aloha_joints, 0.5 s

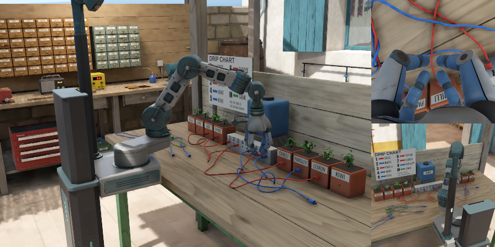R joints -20 62 28 90 -5 60 -55, 554 -217 952, 6 0 -100, 95 31 6, 23, tips 0 -21 158, 21 0 157, 0 21 157, -21 0 157. Torso joints 587. Base. Camera -435 -1427 1466, 45 86 -24, 88 -48 -3
[-0.357, 1.077, 0.485, 1.568, -0.079, 1.042, -0.967, 0.15, 0.000, -0.021, 0.158, 0.021, 0.000, 0.157, 0.000, 0.021, 0.157, -0.021, 0.000, 0.157, 0.587, 0.000, 0.000, 0.000]

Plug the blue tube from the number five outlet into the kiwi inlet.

[-0.145, 1.014, 0.648, 1.281, -0.077, 1.198, -0.567, 0.14, 0.000, -0.021, 0.158, 0.021, 0.000, 0.157, 0.000, 0.021, 0.157, -0.021, 0.000, 0.157, 0.588, 0.000, 0.000, 0.000]
